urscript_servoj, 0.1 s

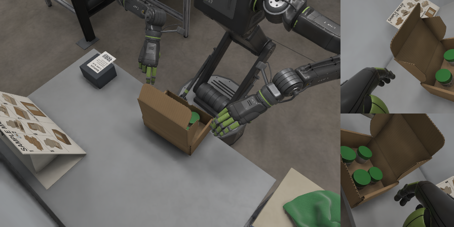R joints 68 33 -73 119 43 -75 42, 458 -21 925, 14 -3 -99, 78 62 9, 66, tips 15 7 125, 24 89 125, 6 88 125, -10 40 66, -21 39 59. L joints 57 90 -51 113 93 -46 -7, 461 377 1005, 20 -3 -98, -87 46 -19, 96, tips 15 21 118, 21 -113 120, 4 -113 121, -13 -113 118, -28 -110 98. Torso joints 393. Base. Camera 904 573 1801, -35 -39 -85, -72 70 -2
servoj([1.1878, 0.5699, -1.2800, 2.0788, 0.7458, -1.3132, 0.7368]) # right
rq_move(80) # right
set_thumb([0.015, 0.007, 0.125]) # right
set_index([0.024, 0.089, 0.125]) # right
set_middle([0.006, 0.088, 0.125]) # right
set_ring([-0.010, 0.040, 0.066]) # right
set_little([-0.021, 0.039, 0.059]) # right
servoj([0.9869, 1.5735, -0.8967, 1.9659, 1.6311, -0.8098, -0.1199]) # left
rq_move(0) # left
set_thumb([0.015, 0.021, 0.118]) # left
set_index([0.021, -0.113, 0.120]) # left
set_middle([0.004, -0.113, 0.121]) # left
set_ring([-0.013, -0.113, 0.118]) # left
set_little([-0.028, -0.110, 0.098]) # left
set_torso([0.393])
set_base([0.000, 0.000, 0.0000])

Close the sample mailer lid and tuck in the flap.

servoj([1.1470, 0.5857, -1.2480, 2.0833, 0.7534, -1.2942, 0.8543]) # right
rq_move(91) # right
set_thumb([0.015, 0.012, 0.124]) # right
set_index([0.024, 0.087, 0.125]) # right
set_middle([0.006, 0.084, 0.124]) # right
set_ring([-0.010, 0.040, 0.065]) # right
set_little([-0.021, 0.039, 0.060]) # right
servoj([1.0023, 1.5432, -0.8766, 1.8942, 1.7332, -0.8263, -0.0788]) # left
rq_move(1) # left
set_thumb([0.015, 0.017, 0.121]) # left
set_index([0.021, -0.107, 0.124]) # left
set_middle([0.004, -0.109, 0.124]) # left
set_ring([-0.013, -0.107, 0.121]) # left
set_little([-0.028, -0.105, 0.102]) # left
set_base([0.000, 0.000, -0.0002])
